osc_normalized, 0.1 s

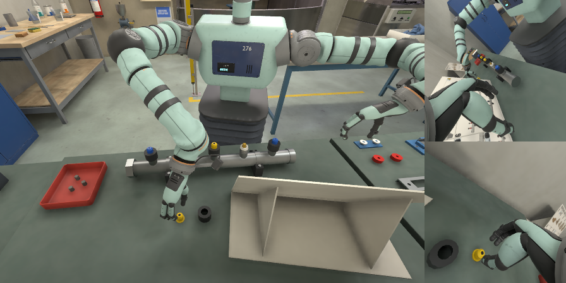R 610 -93 56, 0 -1 -100, 94 -35 0, 30, tips 12 18 104, 20 60 105, 5 61 105. L 369 376 188, 0 0 -100, -17 98 0, 60, tips 12 -3 105, 20 -76 105, 6 -76 105. Base. Camera 860 45 528, -75 -13 -65, -18 98 0

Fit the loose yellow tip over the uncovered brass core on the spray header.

[0.000, 0.002, -0.003, 0.000, 0.000, 0.000, 0.27, 0.000, 0.000, 0.000, 0.000, 0.000, 0.000, 0.000, 0.000, 0.000, 0.000, -0.002, 0.001, 0.000, 0.000, 0.000, -0.49, 0.000, 0.000, 0.000, 0.000, 0.000, 0.000, 0.000, 0.000, 0.000, 0.000, 0.000, 0.000]
